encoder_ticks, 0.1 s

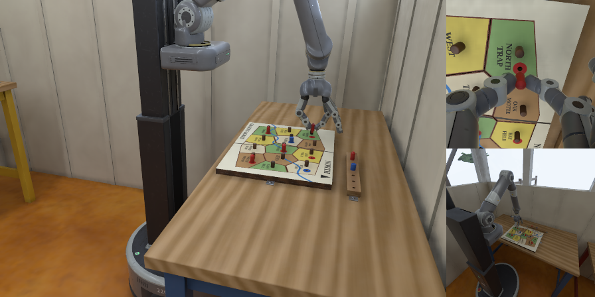R joints 6 43 6 117 -21 22 4, 538 -17 70, 4 -2 -100, 100 5 4, 8, tips 0 -17 175, 30 94 176, 0 14 178, -30 95 177. Torso joints 916. Base. Camera 586 -1352 517, -27 88 -39, 96 29 1
2117,2535,2111,3375,1809,2301,2093,8,0,-17,175,30,94,176,0,14,178,-30,95,177,916,0,0,2048

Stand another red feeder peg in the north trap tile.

2115,2547,2107,3372,1811,2285,2098,0,0,-7,171,30,95,176,0,-2,170,-30,94,177,916,0,0,2048
